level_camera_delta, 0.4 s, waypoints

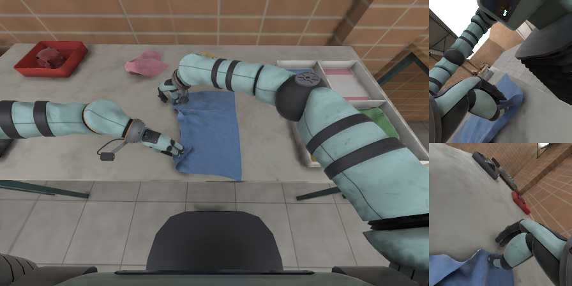R -175 432 405, -13 99 5, -93 -14 33, 26, tips 13 20 104, 18 59 105, 3 59 105. L -120 413 170, 31 95 -5, -94 31 15, 0, tips 13 -36 102, 17 -47 104, 3 -48 104. Base. Head 0 49. Camera 447, 0 89 46, 100 0 0

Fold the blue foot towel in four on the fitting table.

R500502508500504500501t499499501i500500500m500500500 L494484491t501488495i499510496m500503499 B500500500
